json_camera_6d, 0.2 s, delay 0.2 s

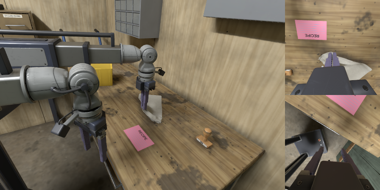R -144 172 451, -5 87 50, 84 31 -45, 60. L 6 51 682, -6 87 49, -63 -42 66, 3. Camera 1356, 6 -87 -49
{"right": {"position": [-0.144, 0.172, 0.451], "rotation": [0.546, -0.390, 0.741, 0.836, 0.310, -0.453], "gripper": 0.060}, "left": {"position": [0.006, 0.051, 0.682], "rotation": [-0.776, 0.272, -0.570, -0.629, -0.417, 0.657], "gripper": 0.003}}

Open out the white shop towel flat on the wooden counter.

{"right": {"position": [-0.144, 0.172, 0.451], "rotation": [0.546, -0.390, 0.741, 0.836, 0.310, -0.453], "gripper": 0.060}, "left": {"position": [0.004, 0.052, 0.681], "rotation": [-0.817, 0.242, -0.523, -0.573, -0.435, 0.695], "gripper": 0.000}}
